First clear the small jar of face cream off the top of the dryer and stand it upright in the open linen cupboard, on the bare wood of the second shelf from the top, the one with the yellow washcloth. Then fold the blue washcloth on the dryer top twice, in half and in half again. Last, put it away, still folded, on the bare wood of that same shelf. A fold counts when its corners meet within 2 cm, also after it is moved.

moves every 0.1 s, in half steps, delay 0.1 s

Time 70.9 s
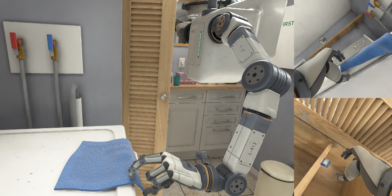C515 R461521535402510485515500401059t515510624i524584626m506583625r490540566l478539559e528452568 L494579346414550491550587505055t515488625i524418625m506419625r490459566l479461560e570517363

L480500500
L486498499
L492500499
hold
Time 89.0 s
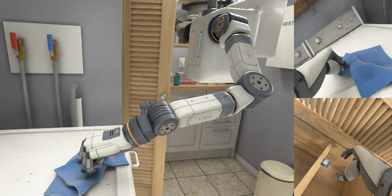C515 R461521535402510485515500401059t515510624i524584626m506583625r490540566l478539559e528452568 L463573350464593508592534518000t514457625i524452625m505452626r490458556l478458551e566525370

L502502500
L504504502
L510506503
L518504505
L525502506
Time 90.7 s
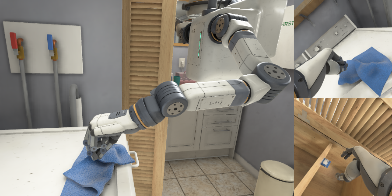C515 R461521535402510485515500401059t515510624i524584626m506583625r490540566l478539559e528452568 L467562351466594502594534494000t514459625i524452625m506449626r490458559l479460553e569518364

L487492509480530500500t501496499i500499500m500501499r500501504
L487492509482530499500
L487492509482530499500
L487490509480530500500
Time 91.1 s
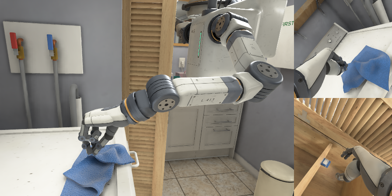C515 R461521535402510485515500401059t515510624i524584626m506583625r490540566l478539559e528452568 L465560352467594497590531471000t514459625i523452625m506449625r490460564l478461558e565518364

L487490509480532498500
L487492507480532498500
L487492507480530500500
L489492509482528499500i501498500
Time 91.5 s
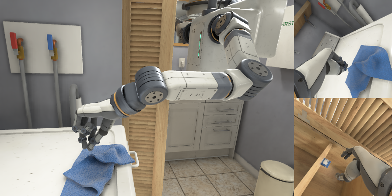C515 R461521535402510485515500401059t515510624i524584626m506583625r490540566l478539559e528452568 L462558354466594490581523446000t514459625i523452625m506449625r490460564l478461558e559517364

L491492509482526499500t500496498
L492494505486520499500
L494496502492512499500t500497499
L496498502498506500500t501496498
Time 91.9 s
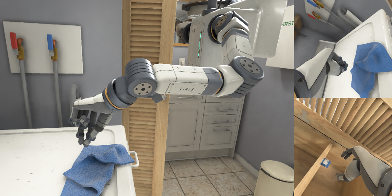C515 R461521535402510485515500401059t515510624i524584626m506583625r490540566l478539559e528452568 L459556355464592484568514428000t514459625i524452625m506449625r490460564l478461558e553515365

L500500502500502500500t501496499m500502499
L500500500r500500499l501500499
Lt501495499
Lt500496499
Lm500501500
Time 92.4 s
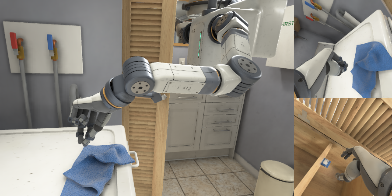C515 R461521535402510485515500401059t515510624i524584626m506583625r490540566l478539559e528452568 L459556355464592484567514427000t514459625i524452625m506450625r490460565l479461558e553515365

hold
hold
hold
Lr500500501l500500501
hold
hold
hold
hold
Lt500497499
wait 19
Lt501496499
hold
hold
hold
hold
hold
hold
hold
hold
hold
hold
hold
hold
hold
hold
hold
hold
hold
L498502500500500498500t500498499i501496501m500500499
L496508500502500496500t500505500i502490502m500493500
L494514502503498492500t500514500i503483502m500485501r500500501l500500501
L492520505503498488500t500518500i501480501m500482501
L492522505503498486500t500514500i500484500m500487500r500500501
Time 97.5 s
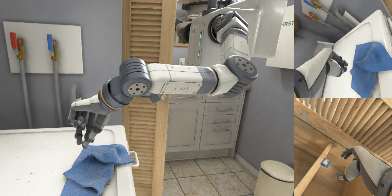C515 R461521535402510485515500401059t515510624i524584626m506583625r490540566l478539559e528452568 L458558356468594485568512428011t514467625i525442627m506440626r490460565l478461559e549515366

L493522507505498486500i499490498r500500501
L492524505505498484500i499496499
L490522505505498486500t501500500i499500499m500499500
L492522505503498488500
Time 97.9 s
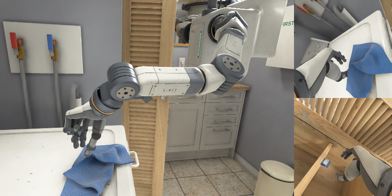C515 R461521535402510485515500401059t515510624i524584626m506583625r490540566l478539559e528452568 L457564357480597488570506429032t514477625i524430626m506431625r490460566l478461559e541514369

L494524504501498492500
L496526502502498496500
L500526500
L500524500500500498500
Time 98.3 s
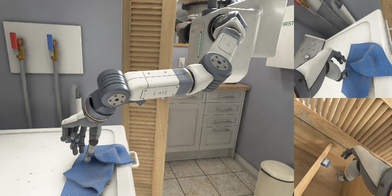C515 R461521535402510485515500401059t515510624i524584626m506583625r490540566l478539559e528452568 L456569358485598490572504430031t515477625i524431625m506430625r490460566l478461559e537515371

L500522500
L500518500
L500512500
hold
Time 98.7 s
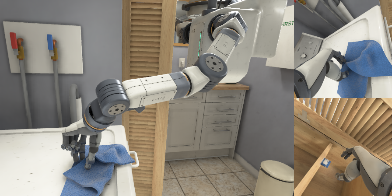C515 R461521535402510485515500401059t515510624i524584626m506583625r490540566l478539559e528452568 L456573358486598490571503430031t515477625i524431625m506430625r490460566l478461559e536515373

hold
hold
Lt500494500i500505500m500505500
hold
L502500498t500494500i500506500m500505500
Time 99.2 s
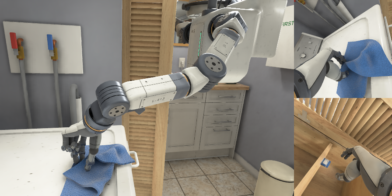C515 R461521535402510485515500401059t515510624i524584626m506583625r490540566l478539559e528452568 L456574358486598490571503430030t515476625i524431626m506431625r490460566l478461559e536515373

Lt500495500i500506500m500505500
Lt500495500i500506500m500505500
Lt500495500i500506500m500505500
Lt500495500i500506500m500506500
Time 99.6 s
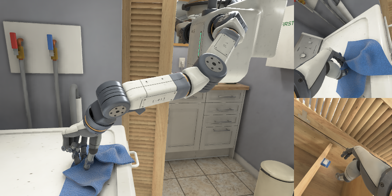C515 R461521535402510485515500401059t515510624i524584626m506583625r490540566l478539559e528452568 L456574357486598490571503430016t515469625i524439626m506438626r490460566l478461559e536515373

Lt500494500i500506500m500506500
Lt500494500i500506500m500506500
Lt500494499i500506499m500506499
Lt500494500i500507499m500506500
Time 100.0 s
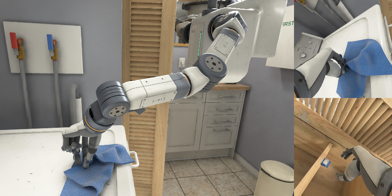C515 R461521535402510485515500401059t515510624i524584626m506583625r490540566l478539559e528452568 L456574357486598490571503430002t515463625i524446626m506445626r490460566l478461559e536515373

Lt500492499m500506499
Lt500497499m500507499
Lt500492498i498504499m500504498
Lt501487496i497506498m499507497r500500498l501500499
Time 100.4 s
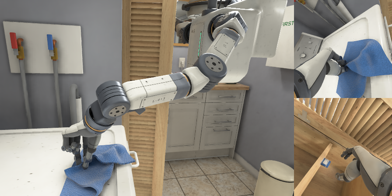C515 R461521535402510485515500401059t515510624i524584626m506583625r490540566l478539559e528452568 L456574358486598490571503430000t515464626i525450626m507448627r490460566l478461559e536515373

Lt501482494i497507497m499508495r500500497l501499497
Lt501481494i497508497
Lr500500497
L502500498r500500497l501500498
Ll500500498
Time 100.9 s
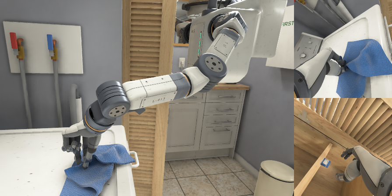C515 R461521535402510485515500401059t515510624i524584626m506583625r490540566l478539559e528452568 L456574357486598490571503430000t515462626i524449626m507447627r490460563l479460556e536515373

L502500498r500500497l500500498
L502500498l500500498
Lr500499497l500499498
L502500498l500499498
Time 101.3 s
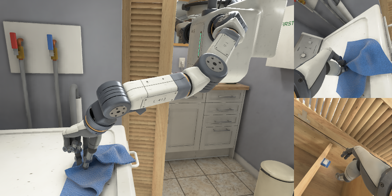C515 R461521535402510485515500401059t515510624i524584626m506583625r490540566l478539559e528452568 L457574357486598490571503430000t515462626i524449626m507447627r490460560l479460554e536515372

Lr500499498l500499498
Lr500499498
Ll500499499
Lr500499499l500499499
Lr500499499
L502496500
